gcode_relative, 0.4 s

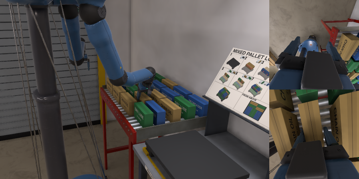R 515 93 86, 4 42 -91, 99 -11 0, 64. L 252 658 184, 0 0 -100, 94 -34 0, 94. Base. Camera -244 -1205 687, 44 83 -34, 88 -47 1

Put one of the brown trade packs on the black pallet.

T1 G91 G1 X0.0 Y0.1 Z-0.4 A0.0 B-0.1 C0.0 S73.1
